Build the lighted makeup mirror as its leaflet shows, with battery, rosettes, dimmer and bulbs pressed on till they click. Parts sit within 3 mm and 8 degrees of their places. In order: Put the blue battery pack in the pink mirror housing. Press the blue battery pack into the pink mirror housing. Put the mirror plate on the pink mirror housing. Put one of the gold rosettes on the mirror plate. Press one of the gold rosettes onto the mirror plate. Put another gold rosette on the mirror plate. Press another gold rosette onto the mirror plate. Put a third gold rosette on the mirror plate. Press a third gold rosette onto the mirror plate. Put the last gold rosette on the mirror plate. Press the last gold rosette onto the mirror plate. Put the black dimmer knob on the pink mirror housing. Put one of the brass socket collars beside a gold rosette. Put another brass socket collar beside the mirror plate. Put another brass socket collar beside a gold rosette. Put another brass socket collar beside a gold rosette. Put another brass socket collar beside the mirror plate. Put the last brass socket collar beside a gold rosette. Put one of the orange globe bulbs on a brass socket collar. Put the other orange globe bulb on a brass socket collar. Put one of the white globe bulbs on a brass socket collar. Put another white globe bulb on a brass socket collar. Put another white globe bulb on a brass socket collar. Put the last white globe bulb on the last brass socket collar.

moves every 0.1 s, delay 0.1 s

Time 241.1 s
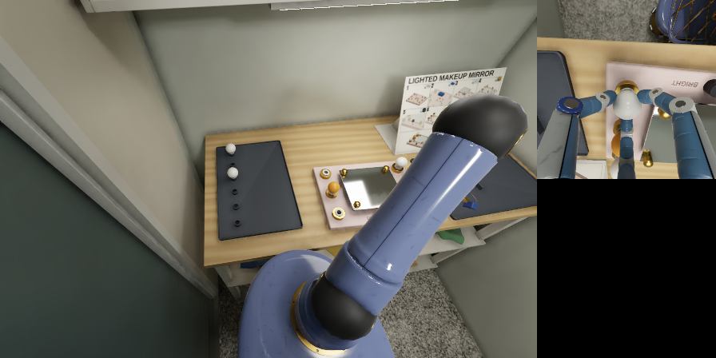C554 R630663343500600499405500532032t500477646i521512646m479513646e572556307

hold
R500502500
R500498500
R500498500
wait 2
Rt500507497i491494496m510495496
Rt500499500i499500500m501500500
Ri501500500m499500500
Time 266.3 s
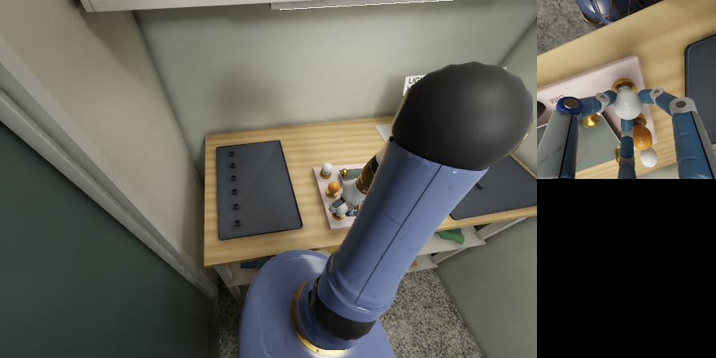C554 R559663336486598511426482565032t500477646i522514646m481512645e542537288

hold
Rt500512496i482488492m515491493
Rt500510496i484489493m513493494
hold
Rt500513494i481488490m516491492
R501499500t500515493i479487489m518490491
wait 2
Rt500507497i489493495m509495496
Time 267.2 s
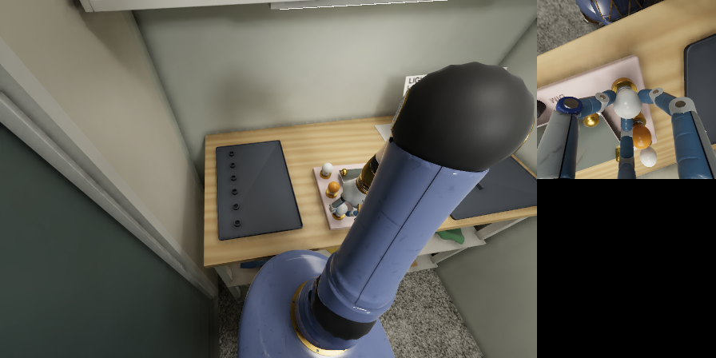C554 R559662336486598510426483565034t500475646i523513647m480512646e541536287

Rt500499500i500499500m500499500
Ri501500500m499500500
Rt500499500i501501500m499501500
R500499500t500498500i501501500m498501500
Rt500497500i502501500m498501500
Rt500492500i506503499m492504500
Rt500492500i506503499m492504500
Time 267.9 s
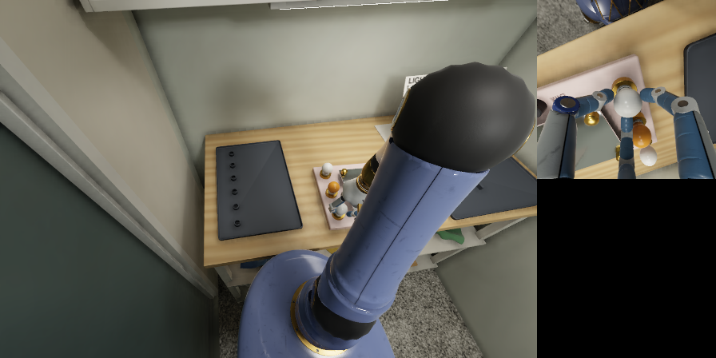C554 R559662336486599510426483565040t500472647i525515647m477514646e541536287

Rt500494500m493504500
hold
hold
hold
R500495500
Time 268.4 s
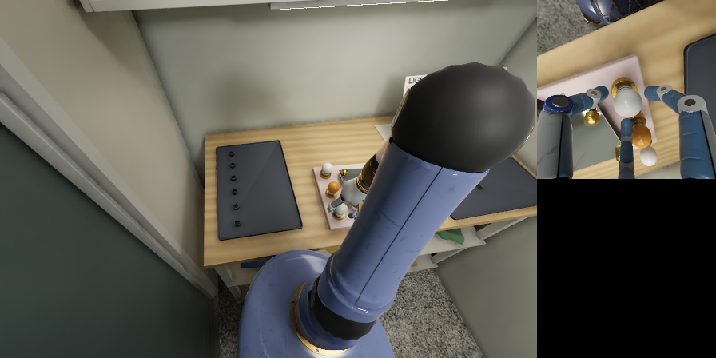C554 R559662336486599510426483565055t500465647i531518646m469518646e541536287

R500487500
R500474500
R500461500
R500453500
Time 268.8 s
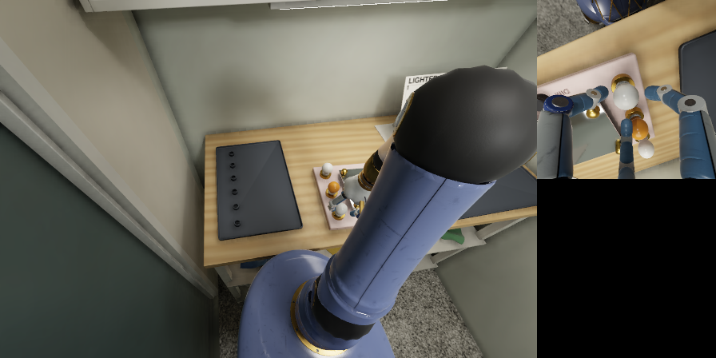C554 R559656336486599510426483565055t500464647i531518646m469518646e539535282

R499450500500500501500
R499456500
R500468501
R500481501
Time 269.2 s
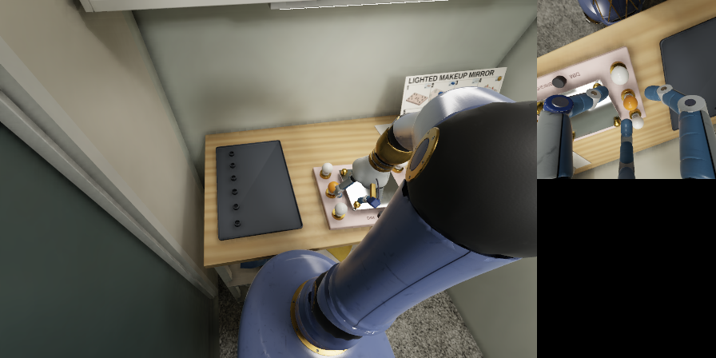C554 R559637336486598511426482565055t500464647i531518646m469518646e536533267

R500492501
hold
hold
R500500500
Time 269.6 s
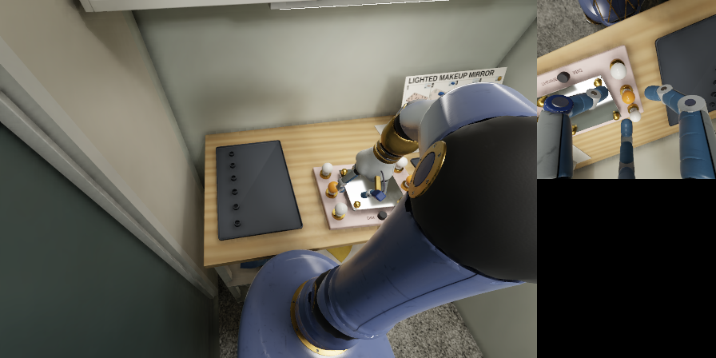C554 R559632336486598511426482565055t500464647i531518646m469518646e535532265

hold
hold
hold
hold
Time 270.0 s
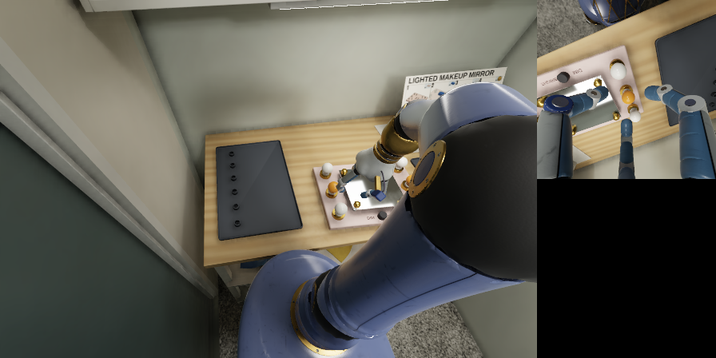C554 R559632336486598511426482565055t500464647i531518646m469518646e535532265

hold
hold
hold
hold
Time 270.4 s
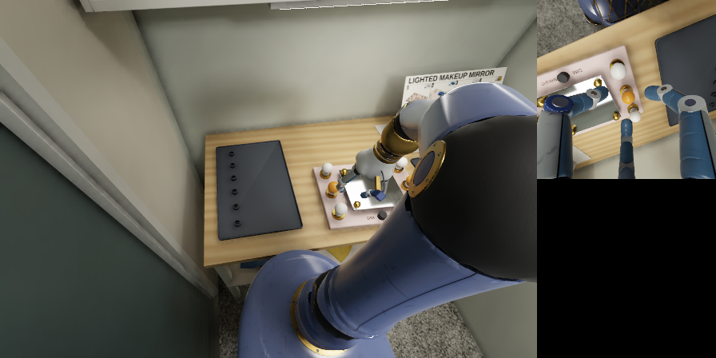C554 R559632336486598511426482565055t500464647i531518646m469518646e535532265

done
